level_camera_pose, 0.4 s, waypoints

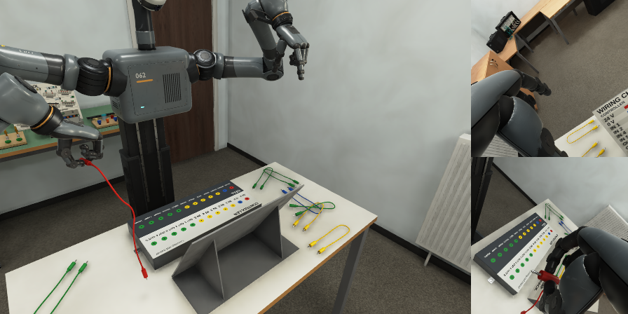R -359 348 610, 0 100 0, 68 0 74, 1, tips 17 33 107, 25 56 109, 6 45 65, -13 42 58. L 169 169 896, 0 100 0, -63 0 77, 71, tips 17 13 122, 29 -105 124, 6 -44 75, -13 -40 67. Base. Camera 763, 1 46 89, 100 -2 0
R410587402500600500568500574001t500500500i500500500m500500500r500500500 L542542474500600500437500577071t500500500i500500500m500500500r500500500 B500500500

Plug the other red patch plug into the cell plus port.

R410587402500600500568500574000t502504499i500497498m500499500r500501500
